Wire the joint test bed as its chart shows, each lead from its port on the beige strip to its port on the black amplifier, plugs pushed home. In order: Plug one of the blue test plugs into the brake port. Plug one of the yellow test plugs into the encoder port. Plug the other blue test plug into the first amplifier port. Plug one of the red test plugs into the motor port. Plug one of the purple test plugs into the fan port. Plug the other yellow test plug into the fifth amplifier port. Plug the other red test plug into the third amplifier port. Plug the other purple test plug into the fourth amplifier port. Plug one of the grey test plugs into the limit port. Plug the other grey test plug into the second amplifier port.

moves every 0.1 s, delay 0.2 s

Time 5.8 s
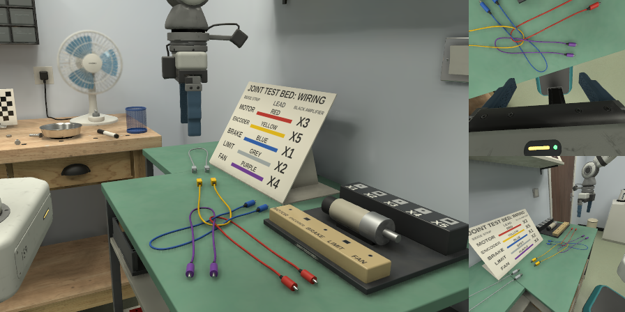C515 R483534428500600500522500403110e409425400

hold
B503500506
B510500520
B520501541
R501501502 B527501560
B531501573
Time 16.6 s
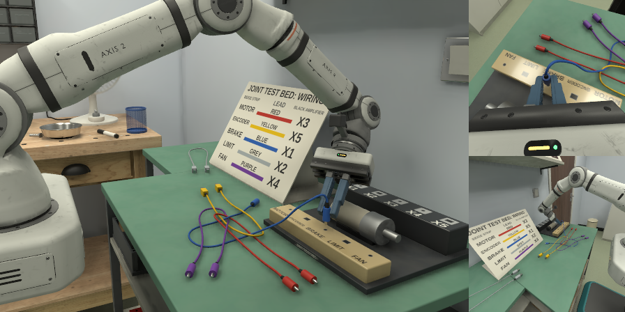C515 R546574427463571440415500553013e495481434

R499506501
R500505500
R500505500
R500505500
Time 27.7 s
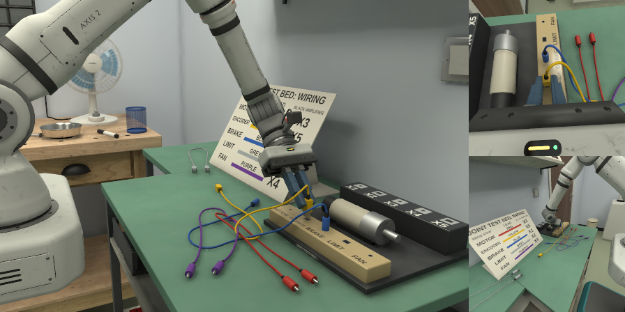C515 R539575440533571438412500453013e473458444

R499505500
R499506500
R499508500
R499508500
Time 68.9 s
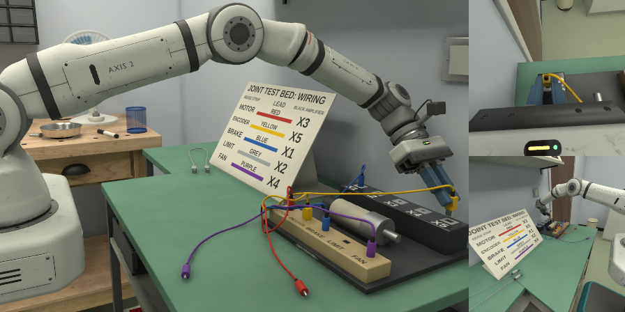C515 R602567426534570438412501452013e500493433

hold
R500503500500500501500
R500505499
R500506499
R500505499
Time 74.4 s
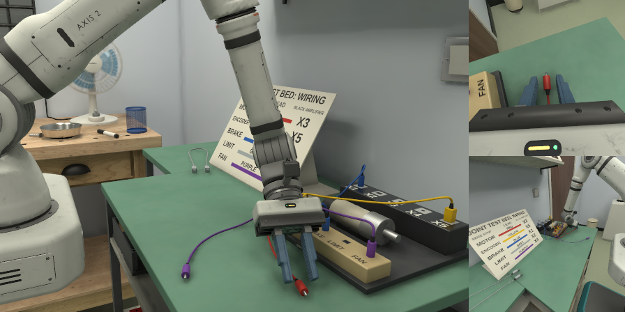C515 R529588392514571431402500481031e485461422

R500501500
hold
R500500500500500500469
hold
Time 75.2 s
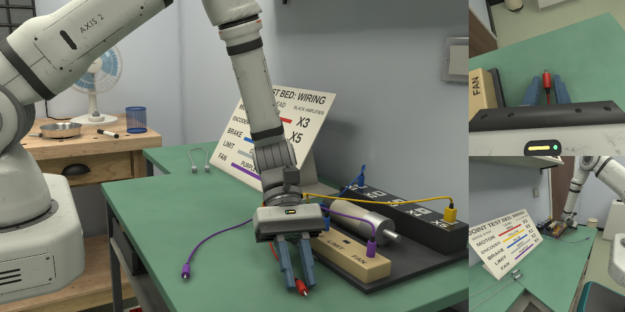C515 R529590392514571431402500481019e487462423

hold
hold
R500488500500500498500
R502474502502501496500
R506454506508506494500
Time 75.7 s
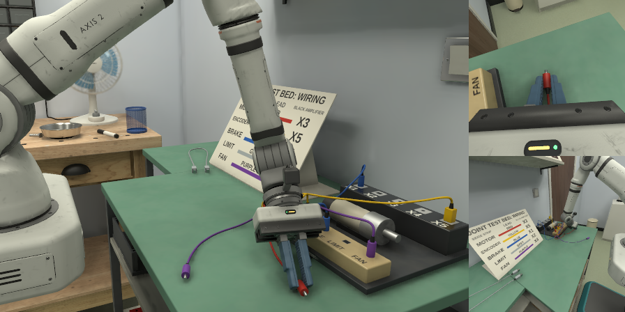C515 R529590392514571431402501481013e487462423

R510441510514512493500
R516435516521516492500
R520437521525518491500
R526441526529516491500
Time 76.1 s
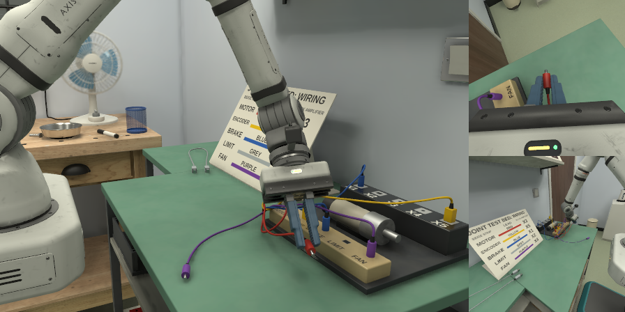C515 R532570395514578439401511492013e476450419

R531445530531513491500
R536450535532509490500
R539456539532507490500
R544465543531504491500
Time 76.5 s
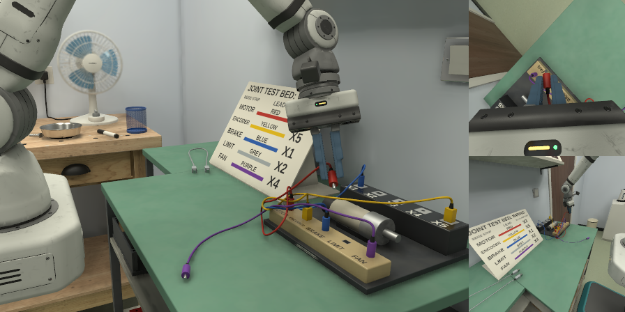C515 R543546407516595472405522520013e461437411

R548475546531502491500
R550489548530501492500
R550502549529500493500
R548517548528501494500
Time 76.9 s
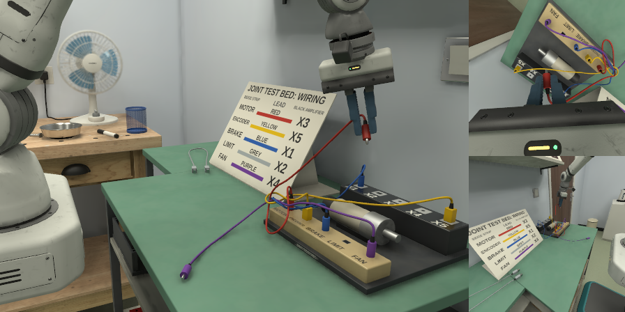C515 R561533424528595513409522535013e460437407

R546531545527502495500
R540544539525504497500
R533553532523506499500
R524558523517507501500
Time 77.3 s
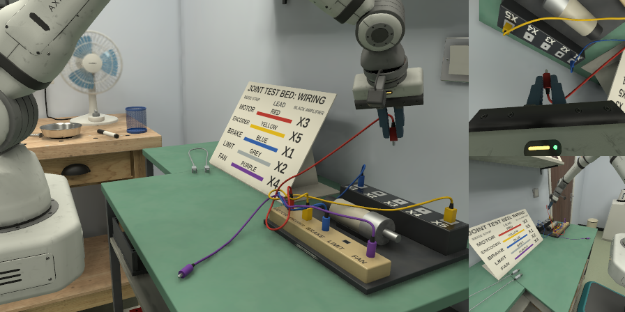C515 R581540443535582546411513544013e475448408

R516556515511505502500
R508544509506503502500
R503530504
R500514501
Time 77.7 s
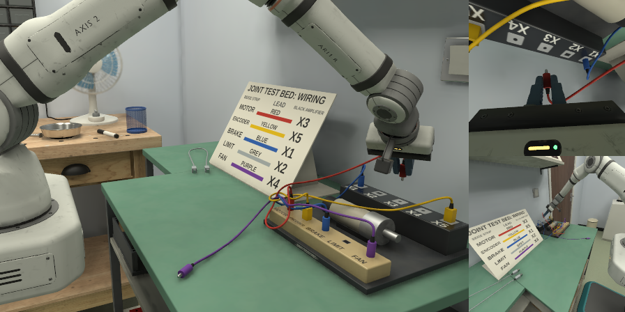C515 R590562452538571560415502552013e491465409

R499506500500500501500
hold
hold
hold
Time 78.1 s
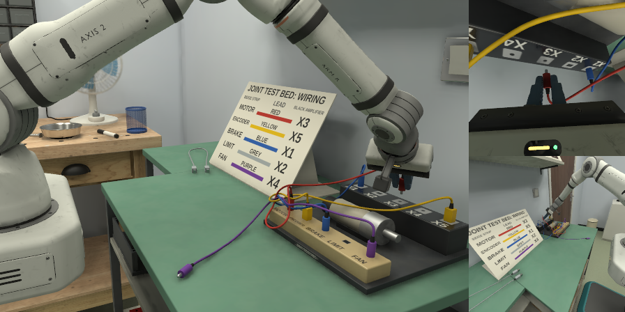C515 R590567453537571560415500553013e494470409

hold
R499501498
R498502496
R497503495
R497503495
R497504497
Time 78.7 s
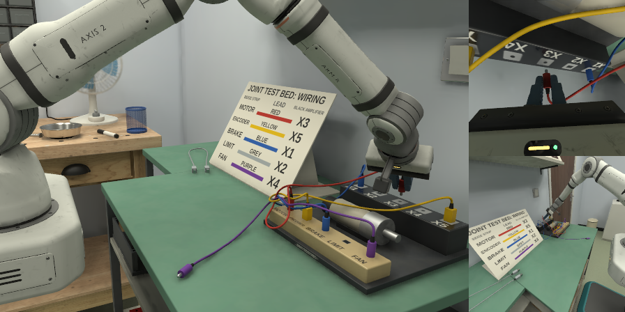C515 R590568452537571560415500553013e494470409

R499504498
R500505500
R500505500
R499506500
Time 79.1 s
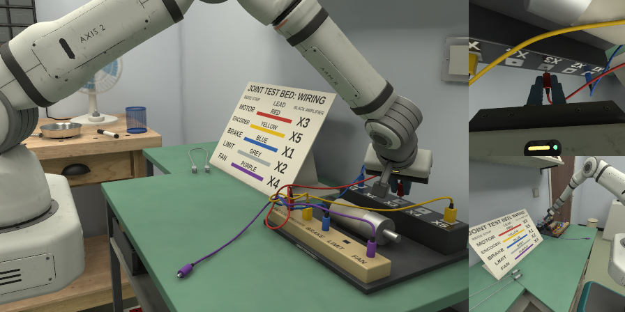C515 R589570450537571560415500553013e495470408

R499506500
R499507500
R499509500
R500510500
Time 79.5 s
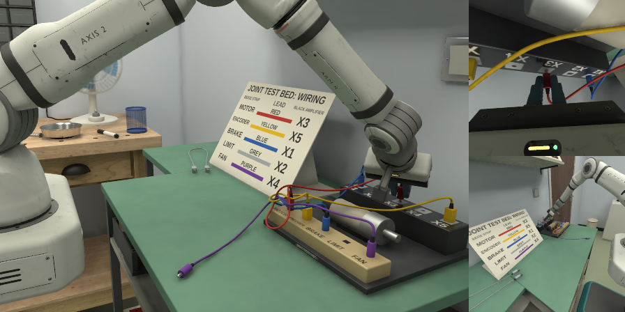C515 R589571451538570560415500553013e495471408

R500511500
R500511500
R500511500
hold
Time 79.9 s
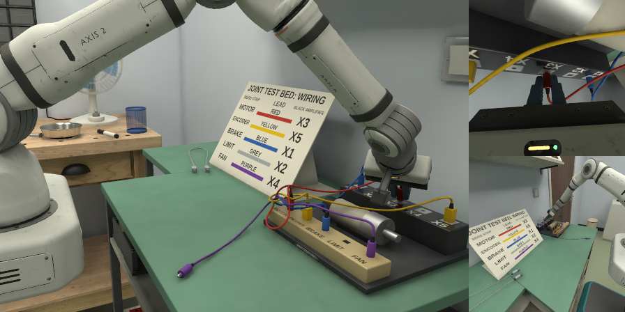C515 R589572450538570561415500553013e496472408

hold
R499503500
R499500500498500501518
hold
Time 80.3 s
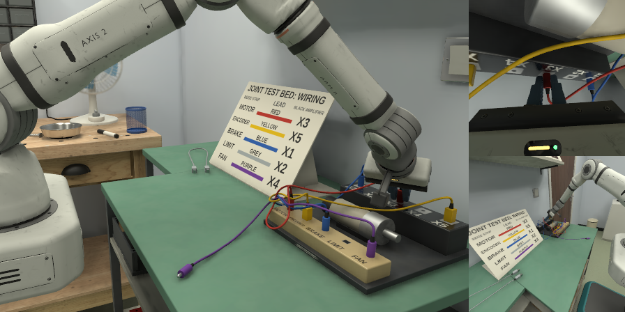C515 R589573451538570561415500553013e496473408

hold
R499499499500500500500
hold
hold
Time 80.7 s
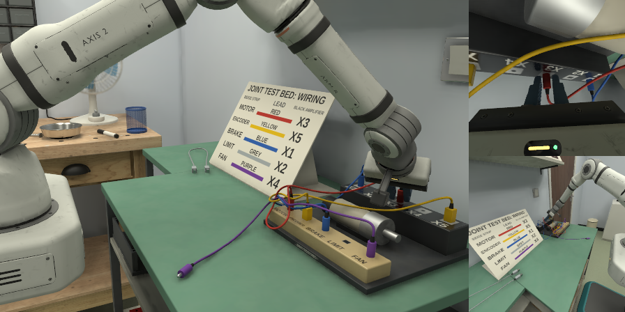C515 R589573451537571560415500553023e496472408

R500499499
R496492494500501500500
R491481486500502500500
R484466475500504500500
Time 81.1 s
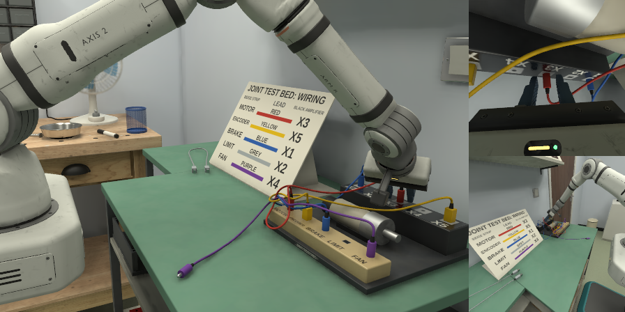C515 R589573450537571560415500553031e496472408

R479456466499504499500
R473453463494496495500
R467458465489486492500
R461473472484476492500
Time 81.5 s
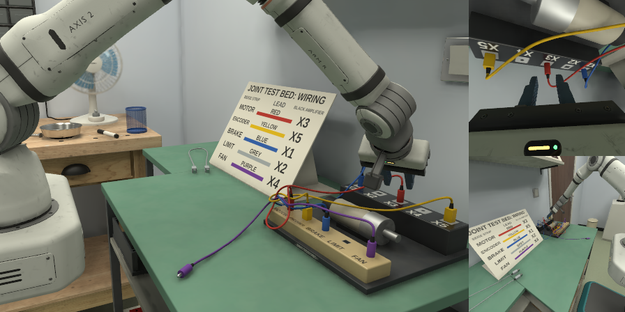C515 R583561441541571558418501557031e488460404

R457488479481469492500
R455499486481464494500
R455504488481463496500
R455507489482463497500
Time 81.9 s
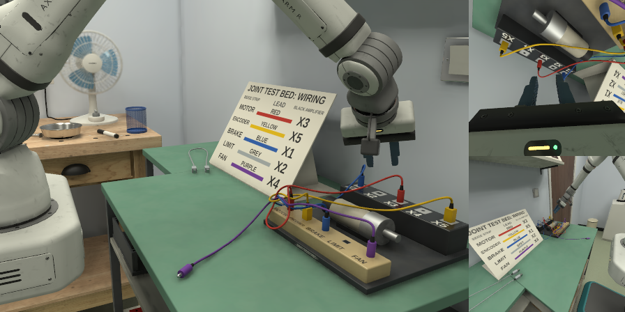C515 R568549429533577554406520528031e475447399

R456509491483463498500
R457510492484463500500
R459511492485462501500
R459512493487462502500
